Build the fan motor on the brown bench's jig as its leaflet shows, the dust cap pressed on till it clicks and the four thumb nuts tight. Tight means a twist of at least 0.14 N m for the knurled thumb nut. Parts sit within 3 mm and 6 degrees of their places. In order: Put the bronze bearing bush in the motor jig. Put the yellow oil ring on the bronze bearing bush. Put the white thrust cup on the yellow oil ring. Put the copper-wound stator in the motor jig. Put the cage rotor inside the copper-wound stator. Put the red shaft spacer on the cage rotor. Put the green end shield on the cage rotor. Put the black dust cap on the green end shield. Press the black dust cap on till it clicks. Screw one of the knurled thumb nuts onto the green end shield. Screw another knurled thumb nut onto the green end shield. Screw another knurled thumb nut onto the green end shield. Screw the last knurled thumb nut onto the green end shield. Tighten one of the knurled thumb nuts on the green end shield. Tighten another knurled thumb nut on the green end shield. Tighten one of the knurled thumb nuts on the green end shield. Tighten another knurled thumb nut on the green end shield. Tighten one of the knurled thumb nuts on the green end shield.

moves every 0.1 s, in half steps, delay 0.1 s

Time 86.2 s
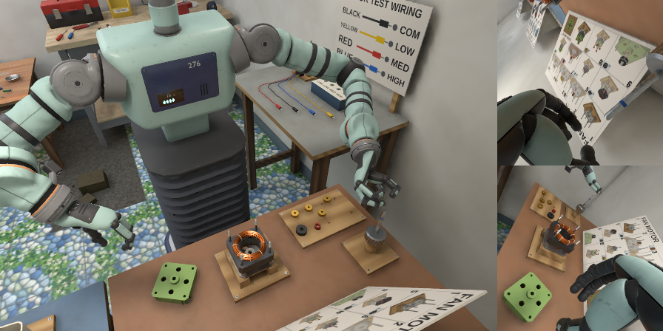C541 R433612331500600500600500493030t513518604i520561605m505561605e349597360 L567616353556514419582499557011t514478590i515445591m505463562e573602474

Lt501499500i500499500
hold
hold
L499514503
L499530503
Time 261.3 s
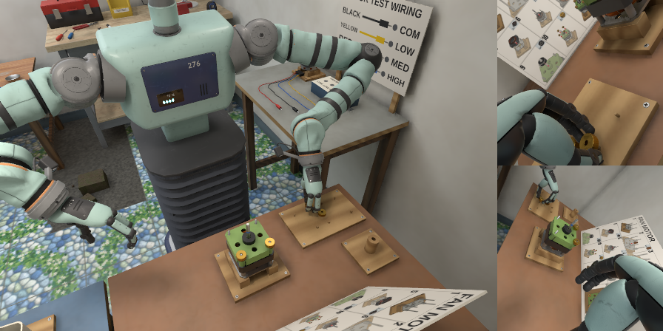C541 R432610331500600500600500492065t512501604i520578605m505579605e342573361 L534654386500600500483500598017t513479605i521451606m505449606e578586461

L499474503t501490498i499501499
L499482503i499503499e502484495
L501490502t501491498m500505498
Lt500492498i499504498
hold
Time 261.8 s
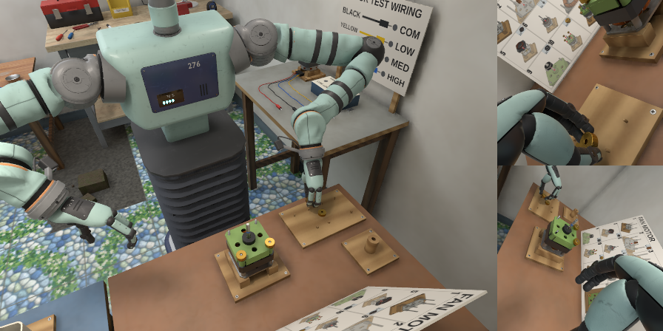C541 R432610331500600500600500492065t512501604i520578605m505579605e342573361 L534649386500600500483500598015t513476605i520450606m505449606e579582461

hold
L496476499500498500500
L487456494500496500500
L472448480500490500500
L452444468500484500500
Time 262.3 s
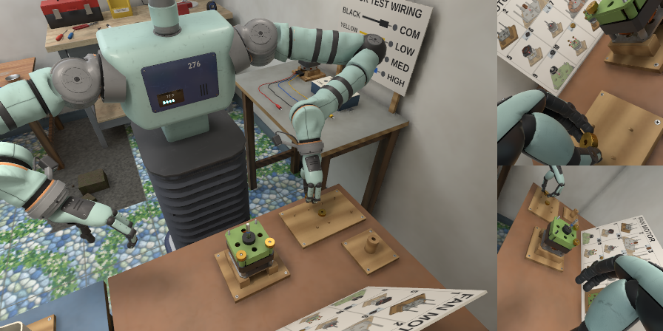C541 R432610331500600500600500492065t512501604i520578605m505579605e342573361 L532643384500600500480500598015t513477605i520450605m506450606e579580460

L443444461500482500500
L443444461500482500500t500491497
L444444463500480500500t500490497m499505497e468482401
L442446463500480500500t501489497i499504499m499506497
L442446463500482500500t501488497i499505499
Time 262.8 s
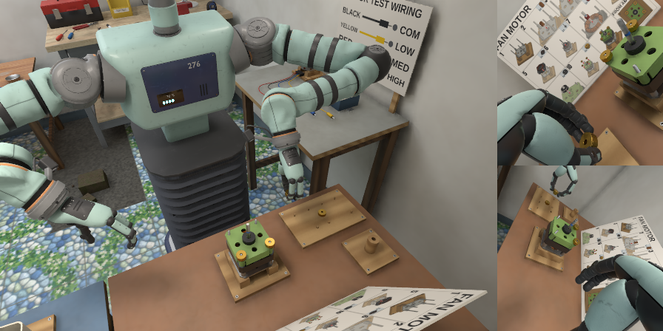C541 R432610330500600500600500492065t512501604i520578605m505579605e342573361 L517629373499600500462500593014t513476604i520450605m505450605e574579436

L444446463500482500500
L441452462500480500500
L438460459500480500500
L435472455500480500500
L431482455500480500500
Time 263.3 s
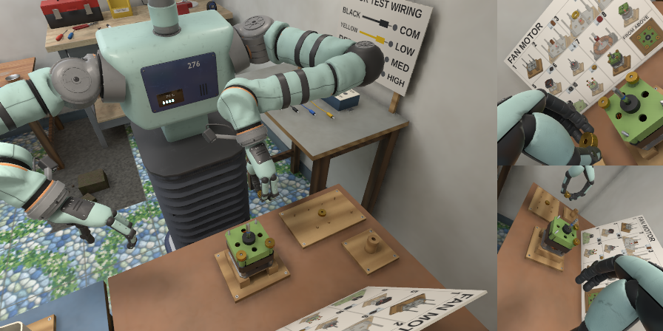C541 R432610330500600500600500492065t512501604i520578605m505579605e342573361 L500617362499600500446499584014t513476604i520450605m505450605e559568412

L431492457498482501500
L436502457498482501500
L453524470498486501500e440520464
L473544484498492501500
L490550495t500489497
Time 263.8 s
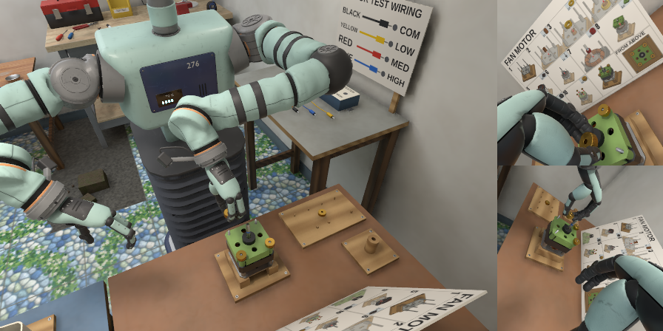C541 R432610330500600500600500492065t512501604i520578605m505579605e342573361 L484620350500600500433500574014t513476604i520450605m505450605e537563396

L500544500
L503524503t499491498m500505498
Lt499493498i500504498m500504498
hold
Lt500492498i500503499
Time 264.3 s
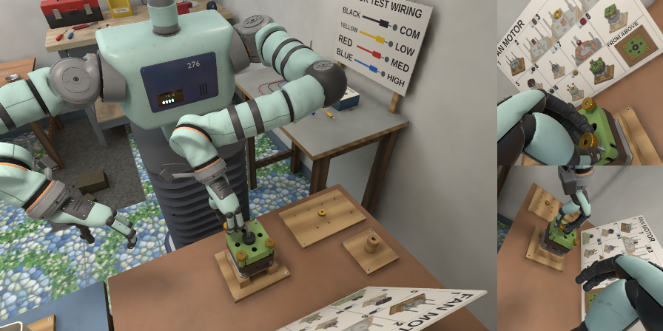C541 R432610330500600500600500492065t512501604i520578605m505579605e342573361 L483628350500600500432500574014t512477605i520451605m505450605e535570395

hold
hold
hold
L503496503
hold
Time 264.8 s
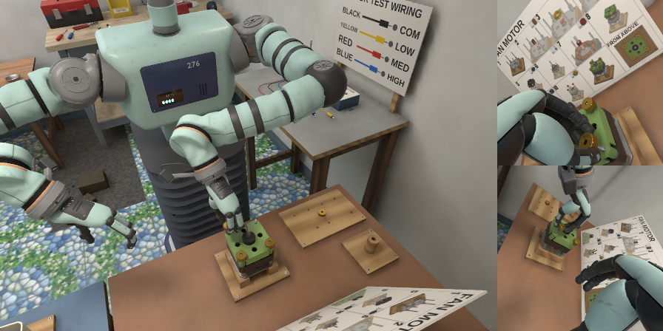C541 R432610330500600500600500492065t512501604i520578605m505579605e342573361 L483628350500600500433500574014t512477604i521451605m505450605e535570395

hold
hold
L501506502
L499516503
L499520503
L501518504
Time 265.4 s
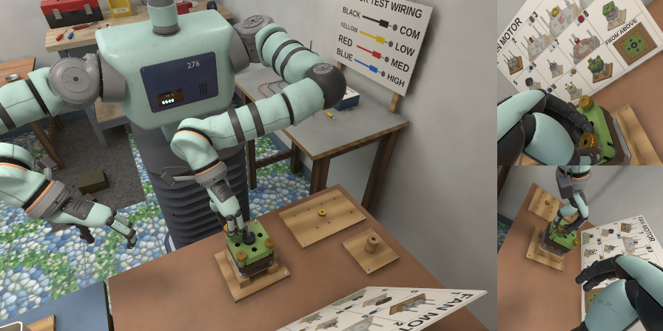C541 R432610330500600500600500492065t512501604i520578605m505579605e342573361 L483630350500600500433500574014t512477604i521451605m505450605e535571395

L501510504
hold
Lt502491498i499504499
Lt502490498m500505499
Lt502488497i498505498m500505498
L499500504500506500500
L499500504500516500500
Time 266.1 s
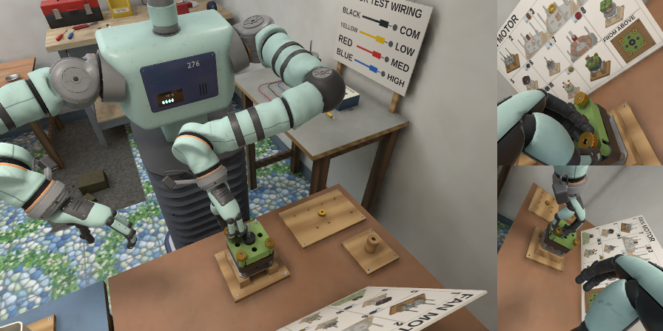C541 R432610330500600500600500492065t512501604i520578605m505579605e342573361 L483632350500600500433500574014t513476605i520451605m505450605e535573395

L499500504501542502500t501489497
L499500504501570502500
L502500506500588500500
L501500504500596500500
L501500504499598503500
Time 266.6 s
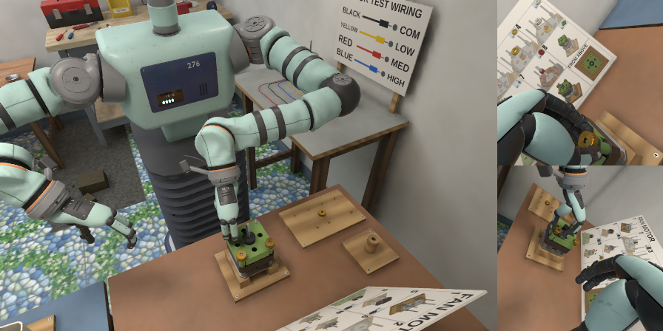C541 R432610330500600500600500492065t512501604i520578605m505579605e342573361 L483632350500600501484499599014t514476604i520449605m505450605e546581402

L501500504499598503500t498490497i499507498
L501500504499598503500
L501500504501598502500
L503500503501598502500
L503498503499598503500e489518493
